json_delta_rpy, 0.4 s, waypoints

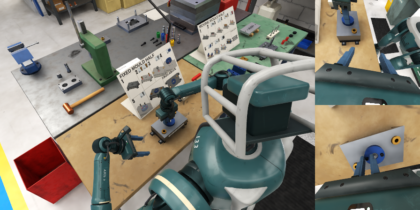R 407 -97 85, 1 0 -100, -6 -100 0, 15. L 357 104 140, -25 -73 -64, -94 33 0, 73. Base. Camera -10 322 948, 48 -41 -77, -68 -73 -3

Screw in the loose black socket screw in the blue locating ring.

{"right": {"position": {"x": 0.0, "y": -0.2, "z": 1.0}, "rotation": {"roll": 0.0, "pitch": 0.1, "yaw": 50.0}}, "left": {"position": {"x": 0.1, "y": 0.3, "z": -0.4}}, "base": {"forward": 0.0, "left": -0.1, "turn_left": 0.0}}
